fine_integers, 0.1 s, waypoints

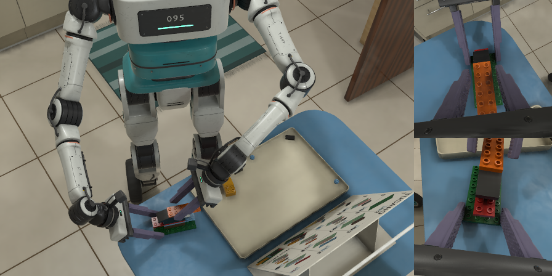R 549 -124 17, -5 73 -68, 100 7 0, 62. L 544 -59 95, 4 -58 -81, -100 -8 0, 45. Base. Camera 1241 -133 1462, -56 12 -82, 18 98 3
54856,-12442,1695,-16680,-17852,-7273,6233,54368,-5931,9509,19421,-17967,6281,4459,0,0,0

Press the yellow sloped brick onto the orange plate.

54781,-12415,1398,-16698,-17829,-7262,5247,54289,-5327,10113,19422,-17967,6274,4459,49,-13,-5
